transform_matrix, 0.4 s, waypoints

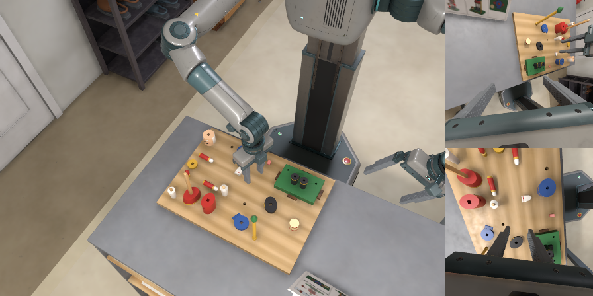R 601 1 969, 0 0 -100, -94 33 0, 47. L 518 386 1092, 1 -50 -87, 0 -87 50, 128. Base. Camera 1194 330 2101, -46 -34 -82, -51 86 -7
right matrix: -0.334 -0.943 -0.002 0.601 -0.943 0.334 -0.003 0.001 0.003 0.001 -1.000 0.969; gripper: 0.047
left matrix: 1.000 -0.003 0.011 0.518 0.003 -0.868 -0.497 0.386 0.011 0.497 -0.868 1.092; gripper: 0.128
base: 0.000 0.000 0.000

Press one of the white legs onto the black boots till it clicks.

right matrix: -0.707 -0.707 -0.003 0.664 -0.707 0.707 -0.004 -0.081 0.005 -0.001 -1.000 0.944
left matrix: 1.000 -0.002 0.011 0.517 0.003 -0.868 -0.497 0.386 0.010 0.497 -0.868 1.092
